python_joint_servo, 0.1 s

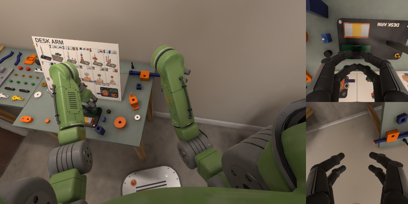R joints -15 -12 48 101 95 144 66, 516 -195 198, 47 -33 -82, 57 82 0, 60, tips 18 -38 146, 18 38 146, -18 38 146, -18 -38 146. L joints 6 -12 69 47 132 132 17, 513 240 48, 1 0 -100, 34 94 1, 15, tips 18 13 147, 18 -17 146, -18 -6 143, -18 6 144. Torso joints 694. Base. Camera 98 -13 723, 48 -9 -87, -19 -98 0
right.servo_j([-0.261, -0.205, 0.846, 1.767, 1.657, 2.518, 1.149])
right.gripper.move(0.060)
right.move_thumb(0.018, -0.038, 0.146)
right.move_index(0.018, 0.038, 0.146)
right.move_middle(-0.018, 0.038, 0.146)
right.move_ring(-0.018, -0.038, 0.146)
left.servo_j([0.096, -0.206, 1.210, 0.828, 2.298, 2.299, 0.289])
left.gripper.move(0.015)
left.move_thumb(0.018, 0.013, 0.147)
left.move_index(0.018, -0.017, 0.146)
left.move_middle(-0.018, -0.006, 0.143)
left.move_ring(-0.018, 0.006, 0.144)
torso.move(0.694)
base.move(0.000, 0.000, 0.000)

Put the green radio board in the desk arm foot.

right.servo_j([-0.262, -0.205, 0.846, 1.767, 1.656, 2.518, 1.150])
left.servo_j([0.100, -0.217, 1.216, 0.835, 2.296, 2.299, 0.284])
left.gripper.move(0.000)
left.move_thumb(0.018, 0.002, 0.142)
left.move_index(0.018, 0.000, 0.140)
left.move_middle(-0.018, 0.000, 0.140)
left.move_ring(-0.018, 0.000, 0.141)
